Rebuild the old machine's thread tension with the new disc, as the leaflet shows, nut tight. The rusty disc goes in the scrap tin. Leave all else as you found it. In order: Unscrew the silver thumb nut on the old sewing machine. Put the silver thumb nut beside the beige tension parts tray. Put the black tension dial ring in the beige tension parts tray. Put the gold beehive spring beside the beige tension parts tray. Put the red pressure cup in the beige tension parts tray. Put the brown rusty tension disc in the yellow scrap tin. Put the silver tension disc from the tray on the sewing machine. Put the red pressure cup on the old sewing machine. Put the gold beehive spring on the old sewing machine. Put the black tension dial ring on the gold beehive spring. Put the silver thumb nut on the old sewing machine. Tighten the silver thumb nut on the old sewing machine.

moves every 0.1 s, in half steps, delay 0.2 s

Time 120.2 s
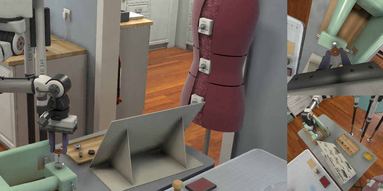C522 R439681573500600500402500518030e353633600

R505464519
R510470543
R515482567
R521494581
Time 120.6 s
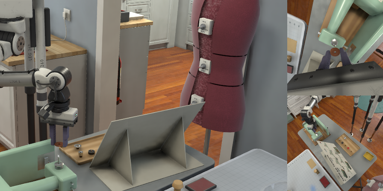C522 R440675578500600500402500518030e353630599

R525500590e514502498
R527504594e516502498
R527506594e524506497
R526510592e531510498
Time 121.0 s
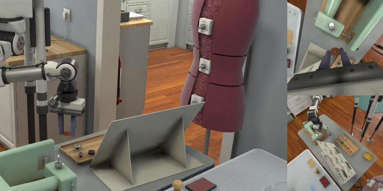C522 R444674596500600500402500518030e355630599

R526510592e530488496
R526510592502498499500e532472495
R525508590502496499500e541480497
R525508590502490499500e545494498
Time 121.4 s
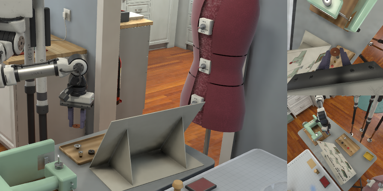C522 R449676615500600500402500517030e361629598

R524510591500484500500
R528508592500480500500
R534508592500480500500
R539512589502480499500
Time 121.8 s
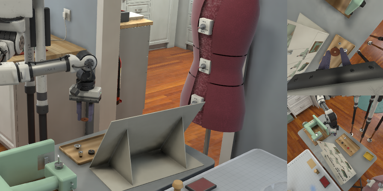C522 R455678635500600500400500507030e372628598

R542516584502480499500
R544520581500480500500e584506518
R547522580500482500500e585504522
R551520579500482500500e589504529
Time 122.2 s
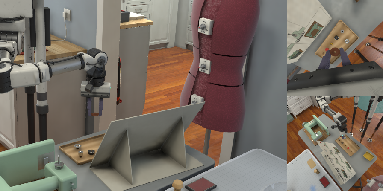C522 R463681653500600500400500493030e389630601

R551520579500480500500e586506532
R552522581502480499500e583510537
R553524579502480499500e583510543
R555526578500480500500
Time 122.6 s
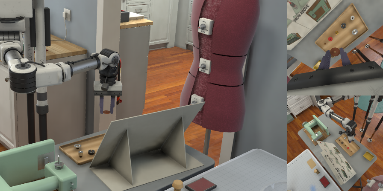C522 R473686669499600500402499479030e408631608

R553526579499480498500
R554526580499482498500
R554524582499482498500
R552526583502480499500e568506564
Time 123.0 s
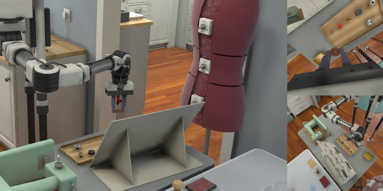C522 R485691686499600500406499466030e424634619

R551526579502480499500
R551526577499484498500
R550530575499486498500e552528573
R546544566
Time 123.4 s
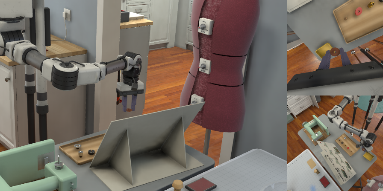C522 R495697703499600500411499454030e438636634

R536560554
R522568533
R510570514
R505560503
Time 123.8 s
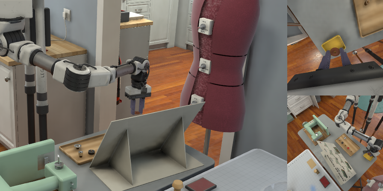C522 R503708715499600500413499450030e444643646

R502546499e497518505
R500532500e499508502
R500518500
R500508500
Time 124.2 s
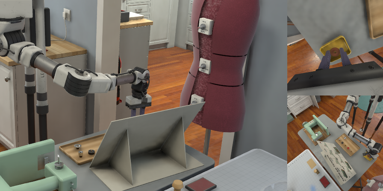C522 R503718715500600500413500451030e444647648

hold
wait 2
R499502498
R499506498
R500510500
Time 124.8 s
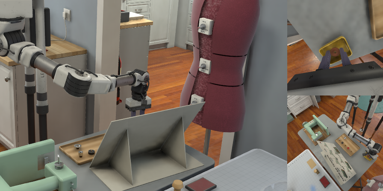C522 R503719715500600500413500451030e444648648

R500510500
R498510501
R498508501
R500508500
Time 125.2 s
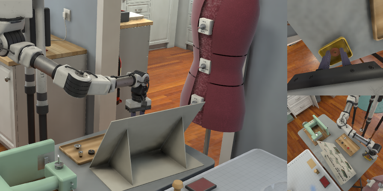C522 R503721715500600500413500451030e444649648

hold
R500504500
hold
hold
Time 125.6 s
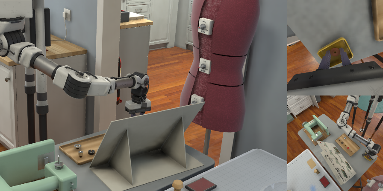C522 R503723715500600500413500451030e443650648

hold
R500498500500500500509
hold
hold
hold
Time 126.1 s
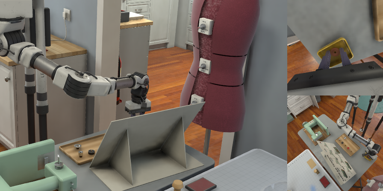C522 R503723715500600500413500451039e443650648

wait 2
R499494502
R498484501
R500470500
R499458496
